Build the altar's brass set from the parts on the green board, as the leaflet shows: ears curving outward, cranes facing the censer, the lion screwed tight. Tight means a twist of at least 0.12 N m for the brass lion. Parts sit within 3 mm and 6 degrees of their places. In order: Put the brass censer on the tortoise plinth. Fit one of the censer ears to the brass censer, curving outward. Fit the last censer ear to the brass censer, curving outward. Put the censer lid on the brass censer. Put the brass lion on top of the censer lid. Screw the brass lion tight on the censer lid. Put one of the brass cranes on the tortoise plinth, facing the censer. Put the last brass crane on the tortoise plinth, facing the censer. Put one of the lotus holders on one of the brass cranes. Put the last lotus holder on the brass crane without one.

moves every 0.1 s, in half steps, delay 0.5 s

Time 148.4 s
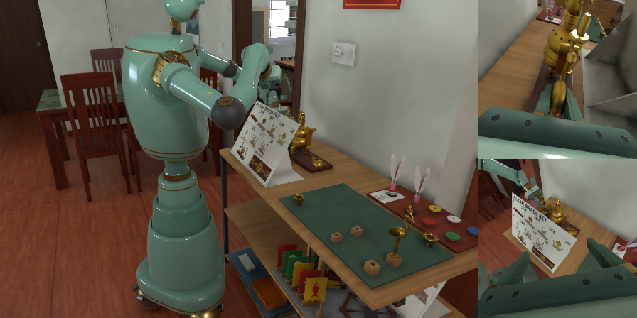C524 R530572582535570562593481469110e489563485 L559645687533555423408500461047e483572720

hold
L497494505
L496488509
L492480515
L489472520
L488462526
L488452526
L491440520
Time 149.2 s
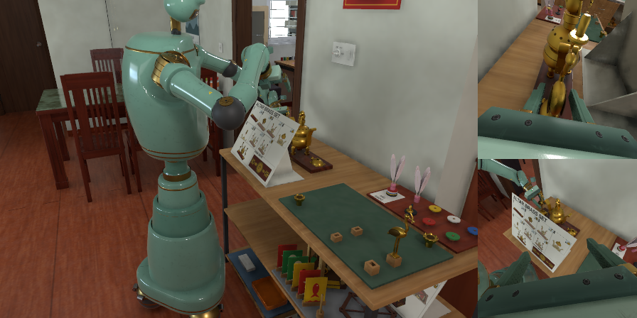C524 R530572582535570562593481469110e489563485 L559645688533555423408501460047e483571720

L495428513498502500500e482452524
L497416505
L500408500
L500412498498500500500
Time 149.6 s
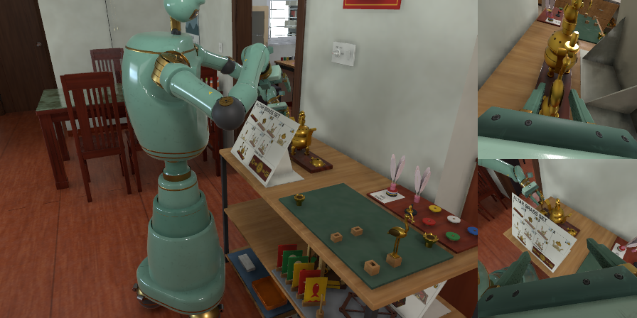C524 R530572582535570562593481469110e489563485 L557638693533555423408501460047e479565726

L501424496496502499500
L501442496
L501462496
L500480498
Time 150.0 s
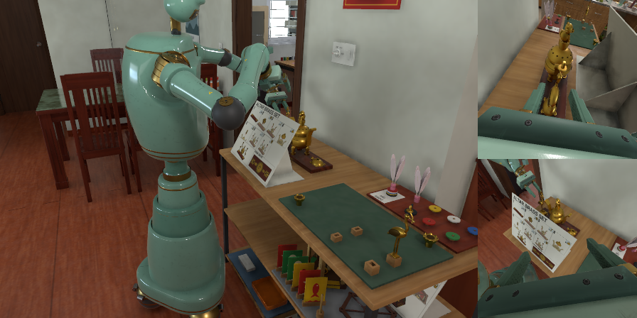C524 R530572582535570562593481469110e489563485 L556621695533555423408501461047e474555732

hold
hold
hold
hold
